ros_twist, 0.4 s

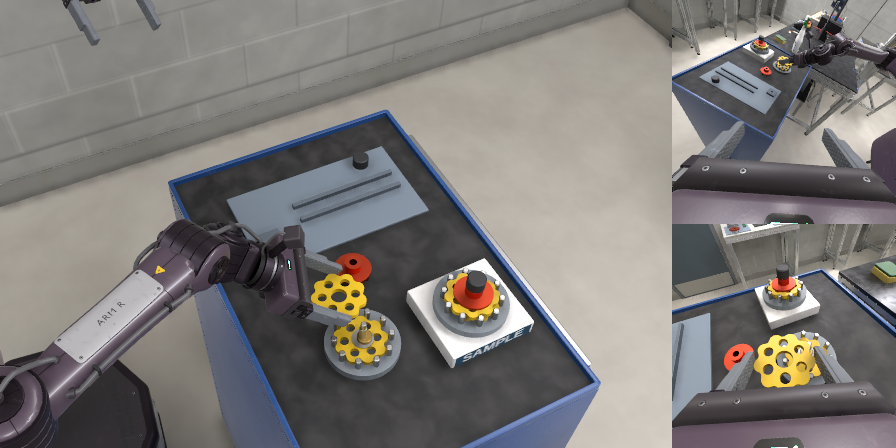R 607 -343 93, 77 -16 -62, -20 -98 0, 83. L 410 161 269, 24 -81 -54, -87 -43 26, 110. Base. Camera 375 -960 1055, 22 60 -77, 94 -34 1

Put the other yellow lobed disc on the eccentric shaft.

right_twist: {linear: {x: 0.054, y: -0.104, z: -0.009}, angular: {x: 0.02, y: -0.01, z: -0.01}}
right_gripper: {position: 0.073}
left_twist: {linear: {x: 0.000, y: 0.000, z: 0.000}, angular: {x: 0.00, y: 0.00, z: 0.00}}
left_gripper: {position: 0.110}
cmd_vel: {linear: {x: 0.000, y: 0.000}, angular: {z: 0.000}}
